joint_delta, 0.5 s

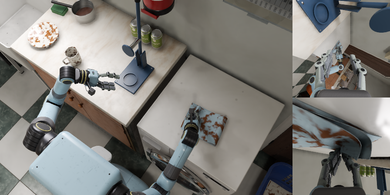R joints 20 5 110 -158 78 -29, 600 -196 29, 71 30 -64, -50 85 -16, 3. L joints 35 34 138 70 -93 111, 451 172 255, 58 -62 -53, 55 -19 82, 52. Torso joints 382. Camera 67 -386 1432, 31 30 -90, 58 -81 -7

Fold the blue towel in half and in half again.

R568582533570578561497 L501498500499498500500
